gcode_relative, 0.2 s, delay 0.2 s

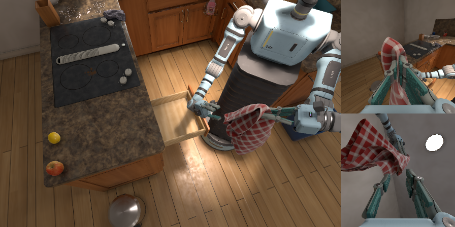R 483 -145 1187, 36 57 74, -40 -63 67, 40. L 526 6 1396, 17 -95 -26, -99 -16 -7, 3. Camera 923 -159 1970, -39 -20 -90, -45 89 0

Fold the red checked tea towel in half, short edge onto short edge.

T2 G91 G1 X0.0 Y0.0 Z0.0 A0.0 B0.0 C0.0 S0.0
